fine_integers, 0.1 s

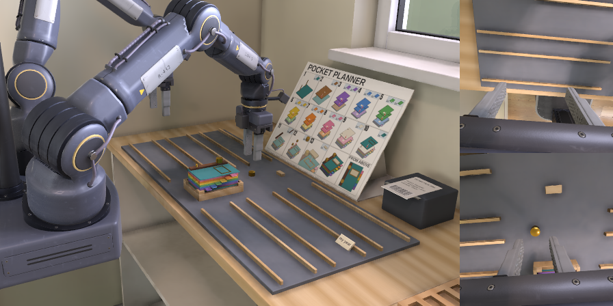R 578 34 74, -1 0 -100, 2 -100 0, 36. L 414 280 160, -1 0 -100, 1 -100 0, 85. Base. Camera -88 -1059 552, 45 82 -35, 88 -48 1
57819,3447,7450,-31410,-290,155,3631,41395,28046,15964,31386,106,-105,8505,0,0,0

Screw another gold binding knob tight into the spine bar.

57919,3453,6939,-31436,-188,17,3631,41354,28039,15986,31387,100,-89,8504,5,-9,-3
